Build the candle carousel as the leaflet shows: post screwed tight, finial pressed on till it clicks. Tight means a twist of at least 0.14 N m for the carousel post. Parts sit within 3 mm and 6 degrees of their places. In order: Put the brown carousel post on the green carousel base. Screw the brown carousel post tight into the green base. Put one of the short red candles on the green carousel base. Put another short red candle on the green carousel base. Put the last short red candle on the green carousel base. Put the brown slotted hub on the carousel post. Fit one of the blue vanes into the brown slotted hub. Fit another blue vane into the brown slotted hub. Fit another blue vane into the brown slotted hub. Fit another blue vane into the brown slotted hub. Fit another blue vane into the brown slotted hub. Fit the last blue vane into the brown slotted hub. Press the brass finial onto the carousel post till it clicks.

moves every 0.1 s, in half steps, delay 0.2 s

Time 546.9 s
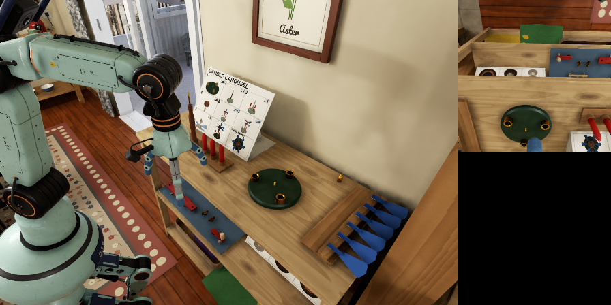C539 R464614370499600500477500597142t500418647i571541647m429541647e379548387

hold
R500496500
R500482500e500484500
R500466500e500466500
R502454500e500456498
R502448500500500500500e500456500
R500448500e500456500
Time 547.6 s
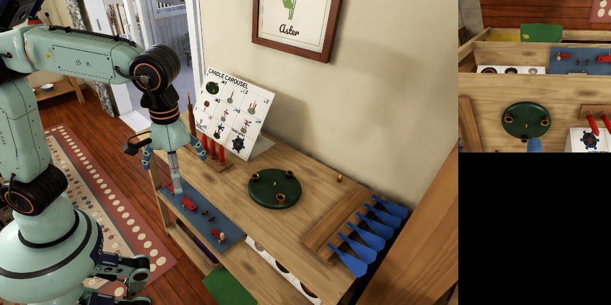C539 R464607370499600500477500597142t500418647i571541647m429541647e379543387

R500454500e500456500
R502456502e500454500
R502460502e500452498
R500460500e498450498
R500464500e498450498
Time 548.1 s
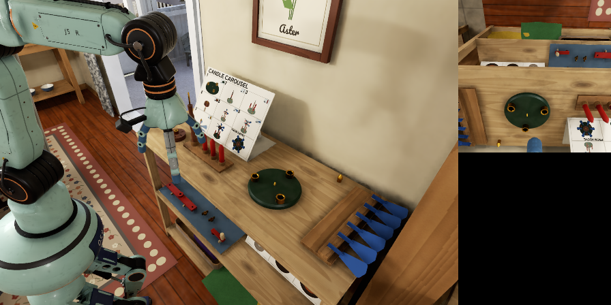C539 R464594370500600500477500597142t500418647i571541647m429541647e379530387

R500476500e500454498
R498496498e500474500
hold
hold
hold
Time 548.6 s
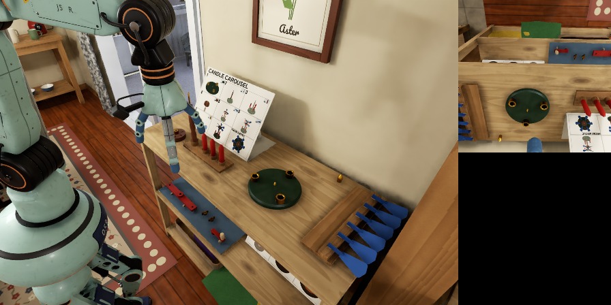C539 R464590370499600500477500597142t500418647i571541647m429541647e379521387

hold
hold
B502498502
B505494506
B508490510
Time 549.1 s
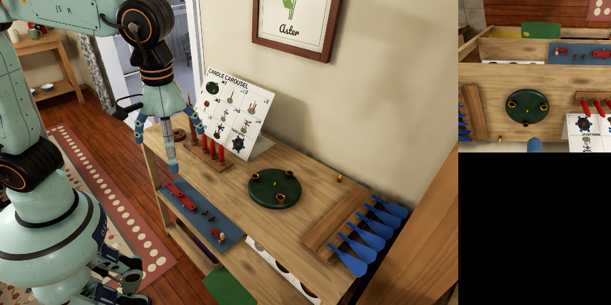C539 R464589370499600500477500597142t500418647i571541647m429541647e379521387

R506500497 B510486513
B513482516
B516478520
B519475523
B521473526
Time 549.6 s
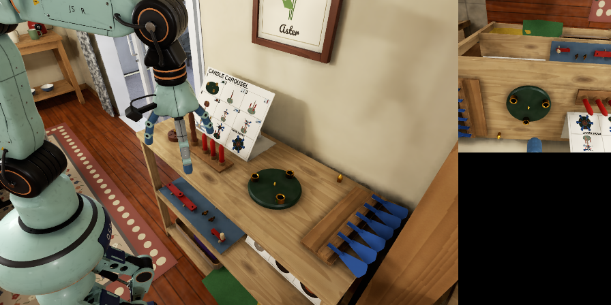C539 R473589369500600500472500596142t500418647i571541647m429541647e387521381

B523470528
B525468530
B526466533
B527465534
B529464535
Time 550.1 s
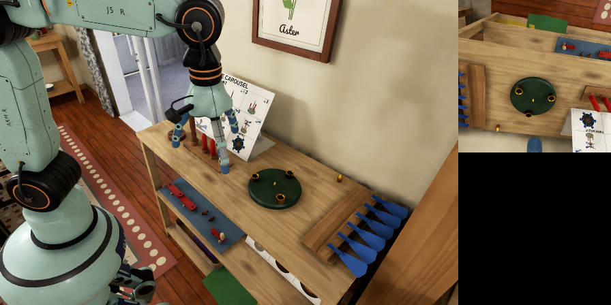C539 R491589368500600500461500592142t500418647i571541647m429541647e404521370

B529463535
B529463536
B529463535
B529463535
B528464534
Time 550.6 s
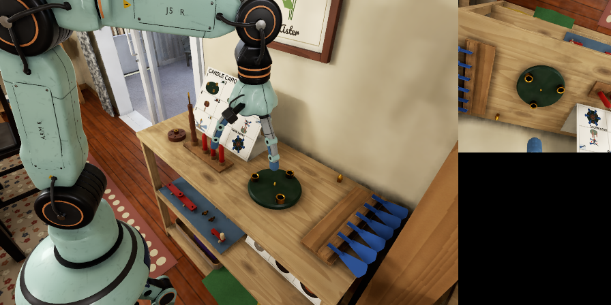C539 R512589369500600500449500586142t500418647i571541647m429541647e426521360

B526466533
B525468531
B524469529
B522472527
B519475524
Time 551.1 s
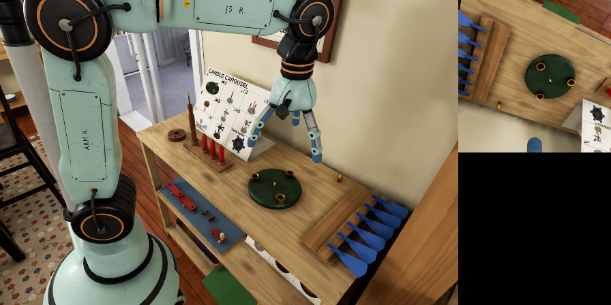C539 R532589373500600500439500579142t500418647i571541647m429541647e448521354

B517478521
B514481518
B511485514
B508489510
B505493507
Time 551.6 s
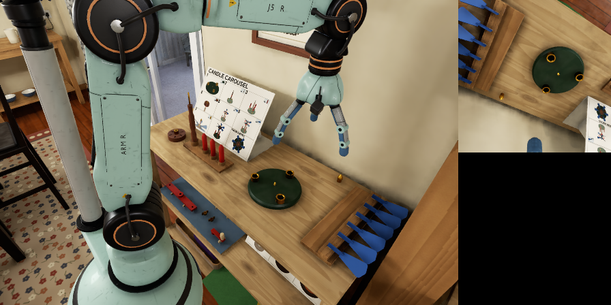C539 R544589377499600500433500575142t500418647i571541647m429541647e461521351

hold
hold
hold
hold
hold
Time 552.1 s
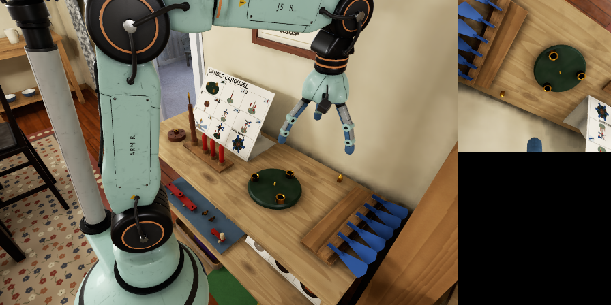C539 R545589377500600500433500574142t500418647i571541647m429541647e463521351

R495502507500496500500t500503500i497498500m503498500
R489504516500490500500t500512500i490494500m510494500
R477508531500480500500i490494500m510494500
R469512542500474500500t500510499i491495499m509495499
R461514552500468500500t500506500i491495500m509495500
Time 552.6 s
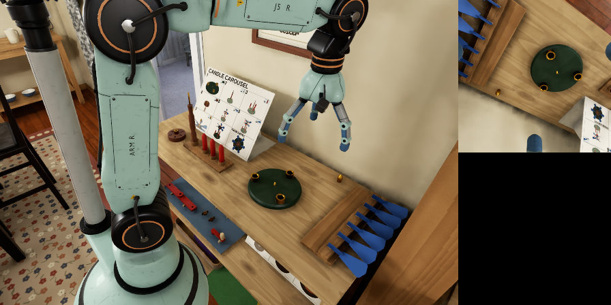C539 R543590381499600500427500568126t500428647i562535647m438535647e462521350

R456518559500464500500t500505500i490495500m510495500
R455518562502464500500t500505500i490494500m510494500
R455518563502462502500t500507500i490494500m510494500
R453518564502462502500t500508500i490494500m510494500
R451520566500464500500t500508500i490494500m510494500
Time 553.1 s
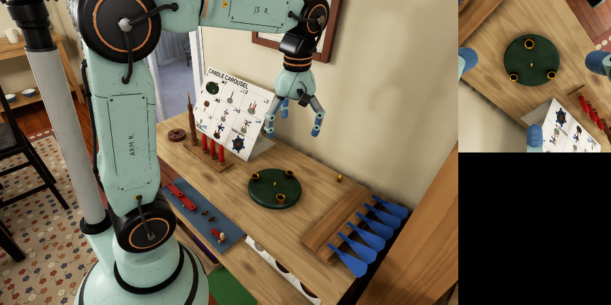C539 R531595397500600500409500540098t500438647i547527647m453527647e459521350

R448520571500464500500t500508500i490494500m510494500
R445522574502464502500t500509500i490494500m510494500
R443522576502464502500t500509500i490494500m510495500
R440522579502464502500t500511500i495497500m505497500
R438524583502466502500t500512500i496498500m504498500
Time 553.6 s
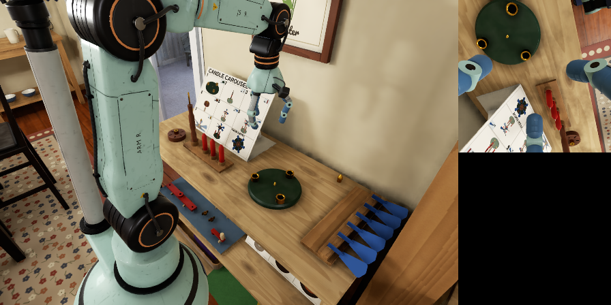C539 R517600416500600499400500507065t500452647i532519647m468519647e460521352

R437524585502468502500i499499500m501499500
R437522585502472502500t500506499i489494497m511494497
R437522585502474502500t500504500i499500500m501500500
R439522585502478500500t500508498i491495497m509495497
R437524585500480500500t500502500i504503501m496502501
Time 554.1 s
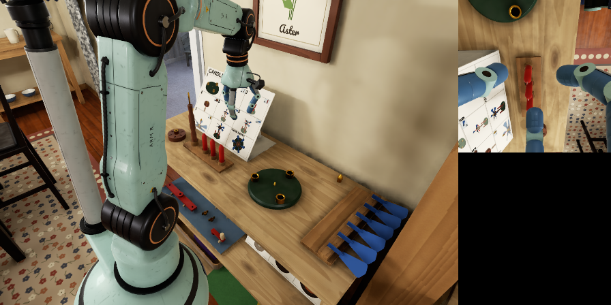C539 R499607438500600500403500478044t500465646i524514646m476514646e463523362

R437524585500482502500
R437522587502484502500
R439522587502488502500
R439524585502490502500i501500500
R441524585502490502500i501500500
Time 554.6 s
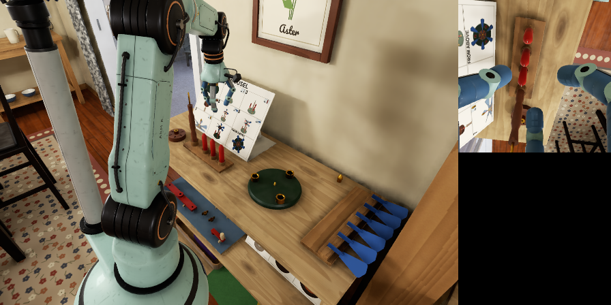C539 R482613462500600499407500462048t500468646i528517646m472516647e463529379

R439522587502492502500
R441522586502494502500
R441524586
R446524581502498500500
R454520570500498500500
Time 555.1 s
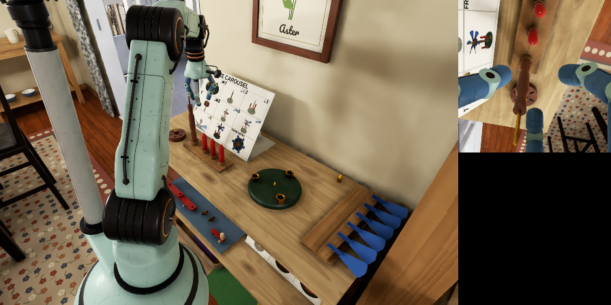C539 R465619485500600500410500456049t500468646i529517647m472516647e459541400

R467516551
R482510532
R492504514
hold
hold
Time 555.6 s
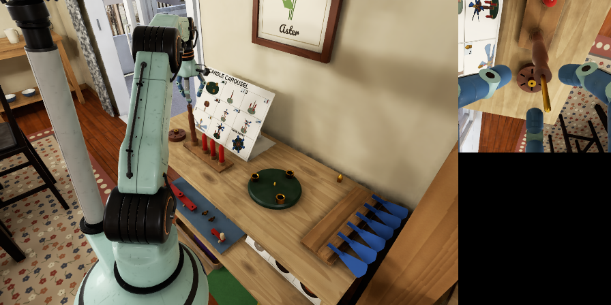C539 R457623497500600499411500455049t500468646i529517647m472516647e456551411

hold
hold
hold
hold
R496512499
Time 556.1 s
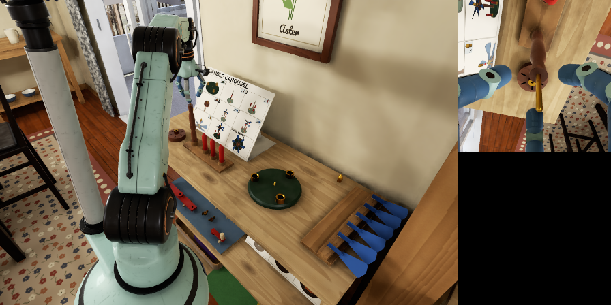C539 R457623497500600500411500455049t500468646i529517647m472516647e456550410

R493526497
R491544498
R491554498502498500500
R496548499
R498532500
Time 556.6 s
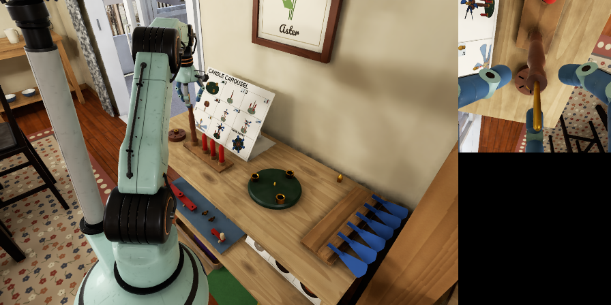C539 R455631496500600500411500454049t500468646i529517647m472516647e455551411

R500518500
hold
hold
Rt500504500i496497500m504498500
R500500500
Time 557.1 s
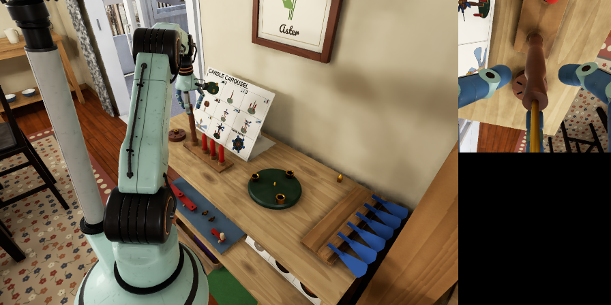C539 R455636496500600500411500454049t500468646i529517647m472516647e455552412

Rt500504500i496498500m504497500
Rt500504500i496498500m504497500
Rt500504500i496498500m504497500
Rt500504500i496498500m504498500
Rt500504500i496498500m504498500
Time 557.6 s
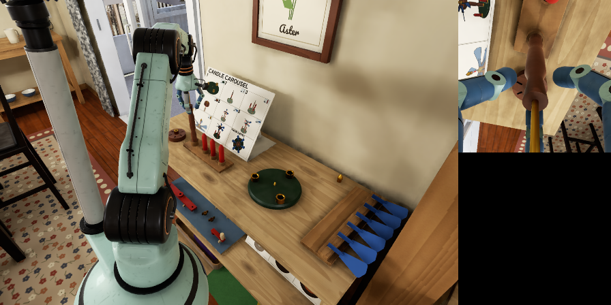C539 R455636496500600500411500454035t500474646i523513647m478512647e455552411

Rt500504500i496498500m504498500
Rt500504500i496497500m504498500
Rt500504500i496497500m505498500
Rt500504500i496497500m505498500
Rt500504500i495498500m505497500
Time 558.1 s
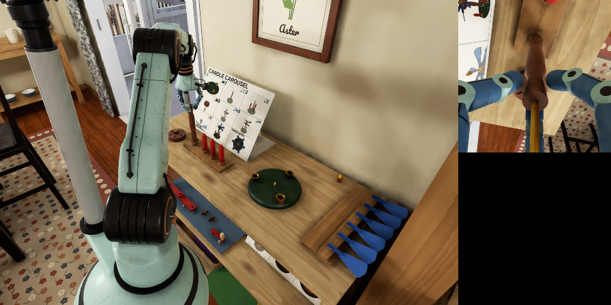C539 R455636496500600500411500454022t500481646i517509647m484509647e455552411

Rt500504500i495498500m504497500
Rt500502501i499500500m500499500
Rt500509495i487493492m513492492
Rt500519489i475486482m525486482
Rt500525483i468481473m533481472
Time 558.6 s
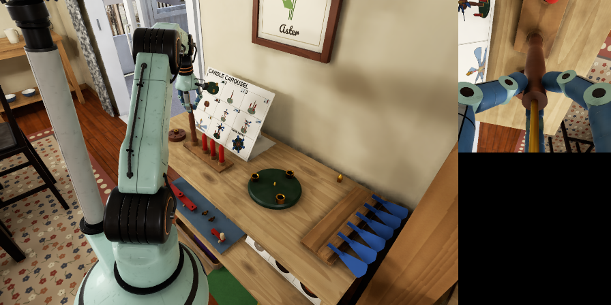C539 R455636496500600500411500454015t500485647i514508647m487507647e455551411

Ri469482475m532482474
Rt500524485
hold
Rt500523486m531483475
R500498500
R500488500
R500478500
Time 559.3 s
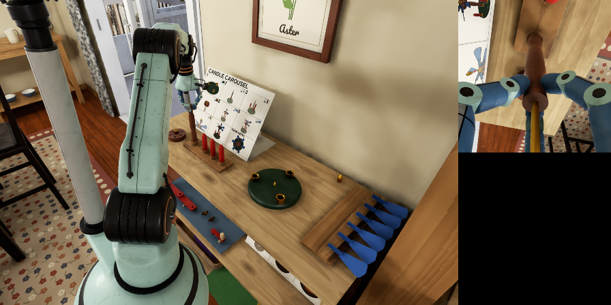C539 R455636496500600500411500454012t500486645i513507646m488507646e455552411

R500468500
R504464499
R522468496
R545476491
R572486482
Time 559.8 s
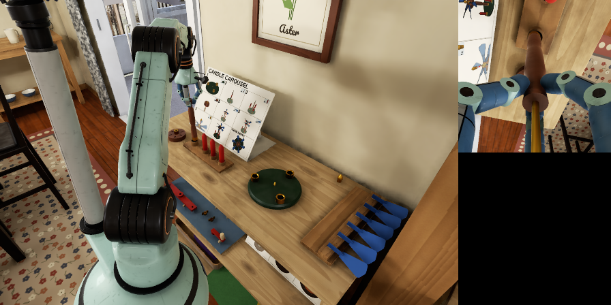C539 R457628496500600501411500454012t500486645i513507646m488507646e456550410

R590492471
R594496458
R592498446
R584496437
R579494432
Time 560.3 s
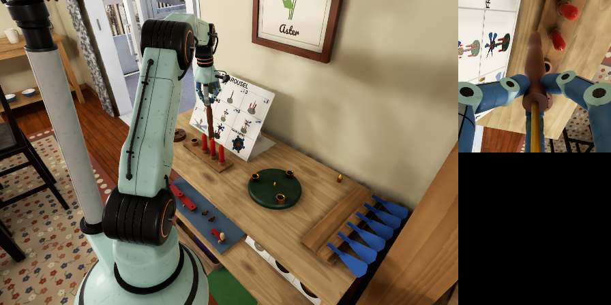C539 R480626487499600501411500454012t500486645i513507646m488507646e465544403

R576494427500500498500
R575494423
R571494422
R568494420
R566496420
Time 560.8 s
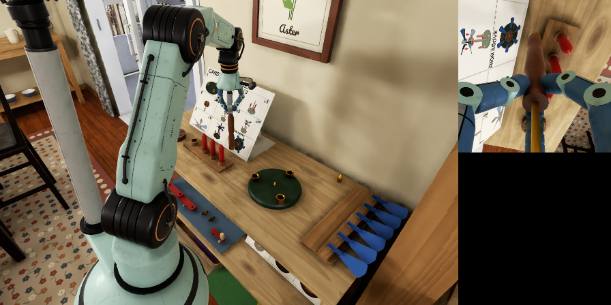C539 R501625467500600501411500454012t500486645i513507646m488507646e472536388

R566498418
R566498418
R566500418m532484475
R568502416
R564504419
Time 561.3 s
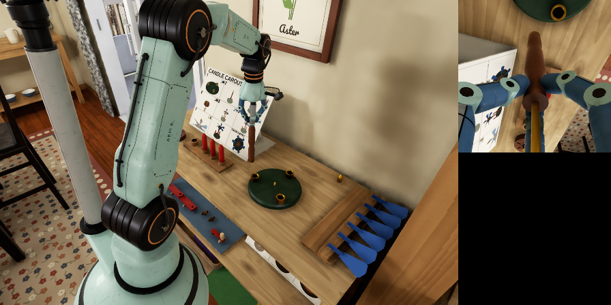C539 R519624445500600501411500454012t500486645i513507646m488507646e475530376

R560508428
R553512437
R538514454500498498500
R523512473
R510506490498498498500
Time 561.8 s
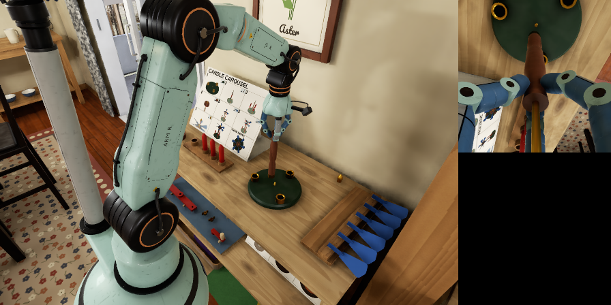C539 R534627427500600502411500454012t500486645i513507646m489507646e478529369

hold
hold
R500500500
hold
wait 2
R501504504500500502500
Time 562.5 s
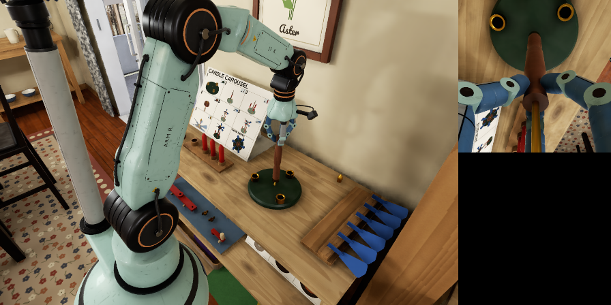C539 R536628425500600501412501453012t500486645i513507646m489507646e478529369

R501508506
R503510504500500502500
R502508502
R500510500
R500510500
R500510500
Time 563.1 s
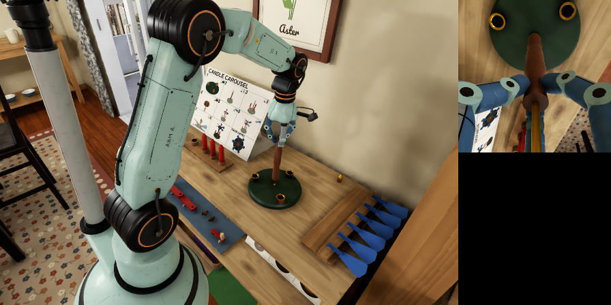C539 R536630426499600501412499453012t500486645i513507646m489507646e480530371

R500512500
R500512500
R500510500
R500510500
R500512500
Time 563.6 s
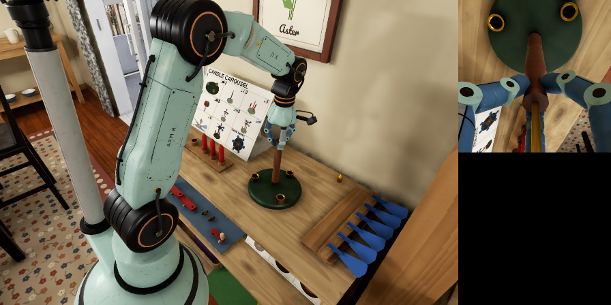C539 R536633426499600501412499453012t500486645i513507646m489507646e481531372

R498498498
hold
hold
hold
hold
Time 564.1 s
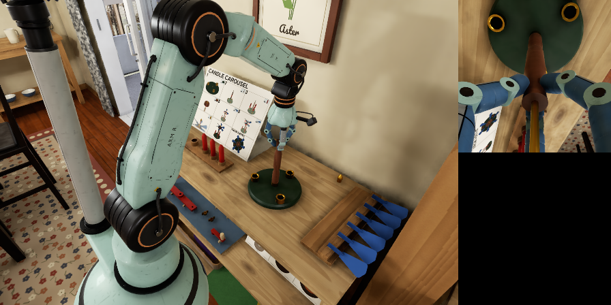C539 R536633426499600501412499453012t500486645i513507646m489507646e481531372

hold
R498498498498544500500
R498500498498588502500
R498500498500606502500
R498498498500606500500
R498498498498608502500
